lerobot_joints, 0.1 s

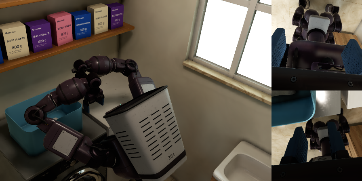R joints 161 51 -82 91 -59 100 77, 663 6 304, 1 1 -100, 0 -100 -1, 36. L joints 153 60 -48 123 137 -109 112, 452 77 336, 0 0 -100, 0 -100 0, 94. Torso joints 56. Camera -544 894 1315, 54 -63 -56, -73 -68 7
{"right_j1.pos": 160.7, "right_j2.pos": 51.4, "right_j3.pos": -81.8, "right_j4.pos": 91.4, "right_j5.pos": -59.4, "right_j6.pos": 100.0, "right_j7.pos": 77.2, "right_grip.pos": 38, "left_j1.pos": 152.9, "left_j2.pos": 60.1, "left_j3.pos": -48.0, "left_j4.pos": 123.2, "left_j5.pos": 137.4, "left_j6.pos": -109.5, "left_j7.pos": 112.2, "left_grip.pos": 100, "t1.pos": 56.0}

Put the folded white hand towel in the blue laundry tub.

{"right_j1.pos": 160.8, "right_j2.pos": 57.6, "right_j3.pos": -80.3, "right_j4.pos": 98.4, "right_j5.pos": -57.5, "right_j6.pos": 101.2, "right_j7.pos": 79.0, "right_grip.pos": 38, "left_j1.pos": 152.9, "left_j2.pos": 60.2, "left_j3.pos": -48.0, "left_j4.pos": 123.2, "left_j5.pos": 137.5, "left_j6.pos": -109.5, "left_j7.pos": 112.2, "left_grip.pos": 100, "t1.pos": 55.9}
